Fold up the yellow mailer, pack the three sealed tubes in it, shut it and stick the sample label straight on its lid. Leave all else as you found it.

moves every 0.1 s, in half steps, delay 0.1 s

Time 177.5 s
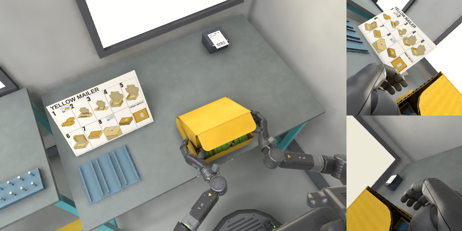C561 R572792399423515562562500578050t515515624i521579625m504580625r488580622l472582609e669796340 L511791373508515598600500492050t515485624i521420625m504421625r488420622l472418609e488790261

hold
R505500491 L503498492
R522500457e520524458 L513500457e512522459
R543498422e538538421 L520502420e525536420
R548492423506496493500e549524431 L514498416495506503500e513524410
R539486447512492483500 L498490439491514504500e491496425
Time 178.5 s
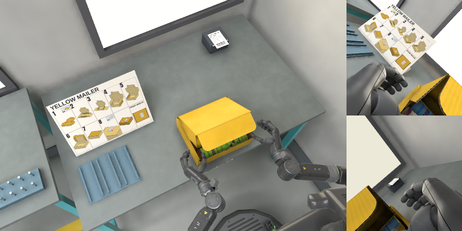C561 R582790385421521557554483582050t515515624i521579625m504580625r488580622l472582609e682796330 L511790358521525594597501478050t515485624i521421625m504421625r488420622l472418609e486789242

R515484504521482468500 L455486508477532506500
R514484502521482468500 L457486511477532508500
R516486501521484468500 L469494519479532512500
R514484502522484466500 L482500528481530516500
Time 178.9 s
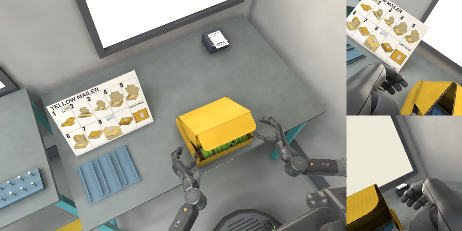C561 R584788386420532552538461584050t515515624i521579625m504580625r488580622l472582609e691787334 L503789360539541583590501457050t515485624i521421625m504421625r488420622l472418609e473772239

R514484502522484466500 L491506533482530517500
R512484503520482467500e535444519 L492508535482530517500
R512484501521482468500e533442518 L492508535482530517500
R512484501521482468500 L492506535482530517500
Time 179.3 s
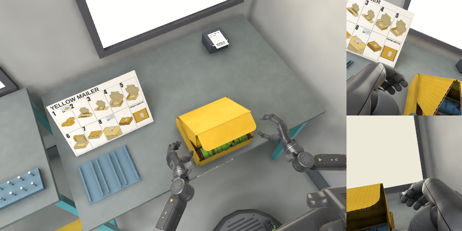C561 R587785386424543548517442580050t515515624i521579625m504580625r488580622l472582609e698778338 L501790365550555567579504439050t515485624i521421625m504421625r488420622l472418609e469763244

R512484501520484467500 L492506535482530519500
R512486501520484467500 L492506535482530519500
R512484501521484468500 L494508534482530519500
R513484500521482468500 L494506534482532519500
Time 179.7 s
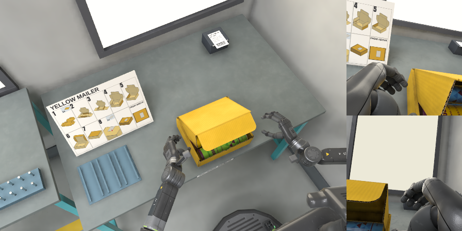C561 R590782387430554546491429570050t515515624i521579625m504580625r488580622l472582609e705765340 L499793372554570546562504422050t515485624i521421625m504421625r488420622l472418609e466754256

R513484500520482467500 L494508534480530518500
R508480498520484467500 L495506531482528517500e505470559
R482456489512488468500 L499504521488520512500e505480540
R454432477499492470500 L499500507
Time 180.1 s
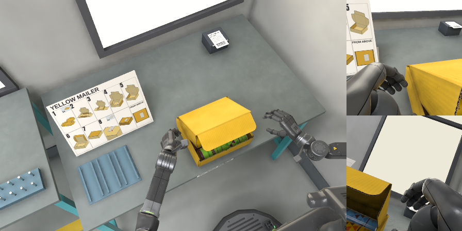C561 R593780387437562547470425559050t515515624i521579625m504580625r488580622l472582609e708758340 L498795378553580528547500412050t515485624i521421625m504421625r488420622l472418609e467749265

R440420471490488469500
R440422471487484468500
R444424471487492468500e421458581
R446426470492504468500
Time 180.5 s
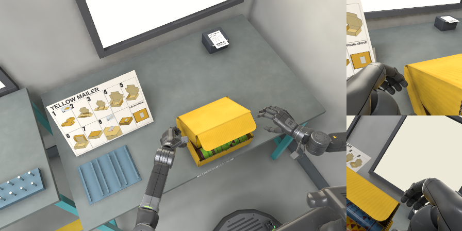C561 R583766383448576540450435558050t515515624i521579625m504580625r488580622l472582609e699753352 L498795379552582524543499410050t515485624i521421625m504421625r488420622l472418609e467748267

R465450477498506477500
R485476487499504489500
hold
R504496498
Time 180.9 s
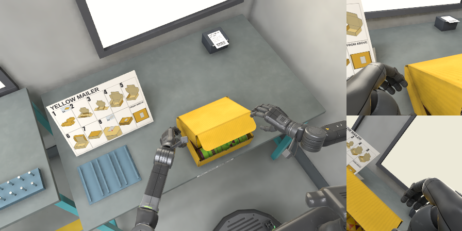C561 R576757378462584538442446561050t515515624i521579625m504580625r488580622l472582609e683747364 L497795379552582524543499410050t515485624i521421625m504421625r488420622l472418609e467748267

R503498501500500500500
hold
hold
R461502496496506497500t500495500i500505500m500505500r500505500l500504500 L521516508t500505500i500495500m500495500r500495500l501497500
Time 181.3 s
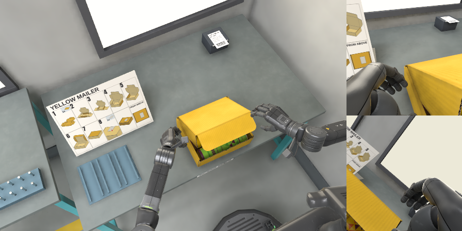C561 R577757379462584538442446561050t515515624i521579625m504580625r488580622l472582609e683747364 L498795379552582524543499410050t515485624i521421625m504421625r488420622l472418609e467748267

R423506496493510494500t500489500i500511500m500510500r500510500l501507500 L538534515t500511500i500489500m500489500r500489500l501492500
R400508498492514493500t500488500i500512500m500511500r500511500l501509499e354506546 L538542515500498500500t500516500i500485500m500485500r500484500l500488498
R398508503492516493500e359498533 L519536507t500516500i500485500m500485500r500485500l500488496
R399508501492516493500i500503500e361496518 L511528499r500490500l499491496
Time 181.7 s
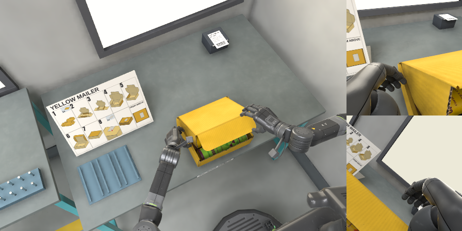C561 R565758378466587536444450567068t515506624i521589625m504588626r487589622l473589609e666749370 L503801381552582524543499410069t515495624i521410625m504411625r488410622l473410609e469751270

R401510500492514493500l499502500e371498507 L507524497
R420522504495510494500m500501500r500501500e404504498 L505516497l499495498
R446532512498506496500l499501500e442512494 Lt499501500
R476526511499504498500e476512496
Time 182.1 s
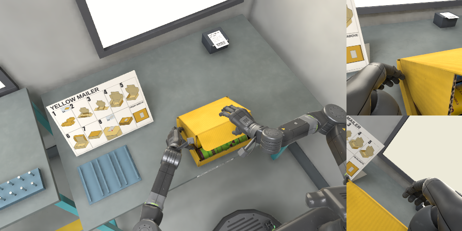C561 R545761379475590534448457574075t515502624i521592625m504591626r487592622l472593608e641748373 L503804381552581525544500410089t517505624i521401625m504401625r488400622l472404606e469753271

R496510506 Lt496502500
hold
R504498498 Lt496500500
L505510496
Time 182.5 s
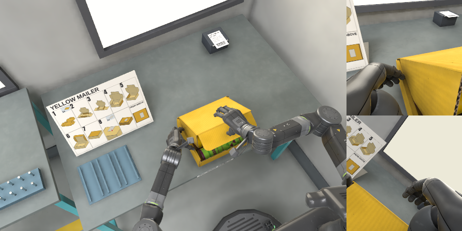C561 R542765380476591535449458575075t515502624i521592625m504592626r487592622l472593608e638750372 L504805382553581524544499410091t517507624i521401625m504401625r488400622l472401605e470753271

Lt495499500
R504508498507500506500
R508528494519500513500 Lt494499500
R512546488529500520500
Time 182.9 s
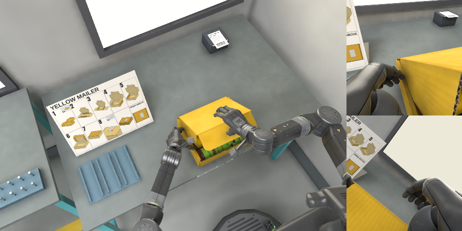C561 R542766380474589537450455574075t515502624i521592625m504592626r487592622l472593608e639752372 L504804382553581525544499410091t517507625i521401625m504401625r488400622l472401605e470753271

R513556485532500522500 Lt493498499
R510558489532500522500e526554484
R509558496530500521500
R506554499525500517500
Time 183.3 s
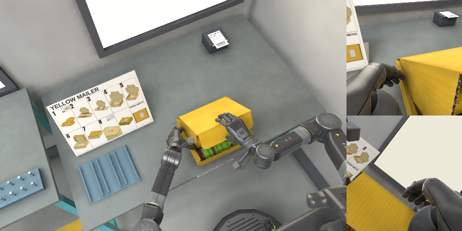C561 R543775379464577553457436564075t515502624i521592625m504592626r487592622l472593608e643761369 L504804381553581525544499410090t516507624i521401625m504401625r488400622l472401605e470753271

R504552500519500513500t501499500 Lt493498500
R502550499
R504554498500500500500e506522489
R504554498490500493500t500502501i500496501m500498500e502512495 Lt492497500
